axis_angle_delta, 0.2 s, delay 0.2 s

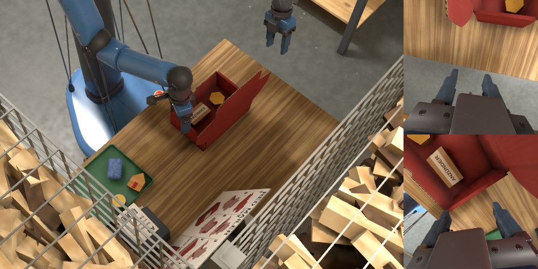R 489 -153 901, 0 1 -100, 90 -43 0, 84. L 560 242 970, 20 -18 -96, -98 3 -21, 50. Base. Camera 1129 -846 2503, -30 38 -87, 74 67 4

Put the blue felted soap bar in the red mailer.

right position: -0.3 -5.0 -0.2; rotation: -0.02 -0.01 -1.00 16.8
left position: 0.0 0.0 0.0
base: 0.0 0.0 0.0
